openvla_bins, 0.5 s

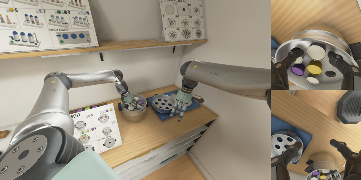R 284 120 590, 0 81 59, -56 49 -67, 65, tips 0 -42 145, 23 102 129, 0 40 147, -23 102 129. L -38 145 746, 24 75 62, -92 -1 38, 55, tips 0 37 145, 23 -102 129, 0 -36 147, -23 -102 129. Base. Head 36 35. Camera 681, 0 -81 -58

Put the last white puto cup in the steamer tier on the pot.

128 128 128 128 128 128 132 128 128 128 128 128 128 128 128 128 128 128 128 103 97 119 126 128 130 118 128 128 128 128 128 128 128 128 128 128 128 128 128 128 128 128 128
